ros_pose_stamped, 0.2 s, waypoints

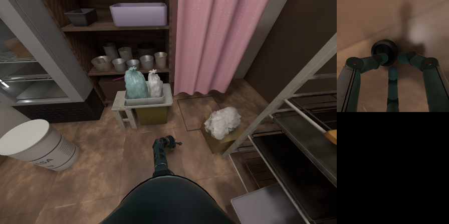R 536 -22 33, 20 -18 -96, -70 67 -27, 22, tips 0 -19 153, 17 10 152, -17 10 153. Base. Head 0 48. Camera 109 0 935, 67 0 -74, 0 -100 0
pose: {position: {x: 0.5356, y: -0.0218, z: 0.0333}, orientation: {x: -0.390, y: 0.911, z: -0.124, w: 0.054}}
gripper: {position: 0.0224}
thumb: {thumb_x: 0.0000, thumb_y: -0.0192, thumb_z: 0.1525}
index: {index_x: 0.0170, index_y: 0.0098, index_z: 0.1524}
middle: {middle_x: -0.0171, middle_y: 0.0099, middle_z: 0.1526}
base: {forward: 0.0000, left: 0.0000, turn_left: 0.000}
head: {pan: 0.003, tilt: 0.838}

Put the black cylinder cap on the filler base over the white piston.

pose: {position: {x: 0.5365, y: -0.0214, z: 0.0204}, orientation: {x: -0.388, y: 0.912, z: -0.124, w: 0.052}}
gripper: {position: 0.0233}
thumb: {thumb_x: 0.0000, thumb_y: -0.0207, thumb_z: 0.1523}
index: {index_x: 0.0173, index_y: 0.0097, index_z: 0.1525}
middle: {middle_x: -0.0175, middle_y: 0.0098, middle_z: 0.1528}
base: {forward: -0.0001, left: 0.0000, turn_left: -0.001}
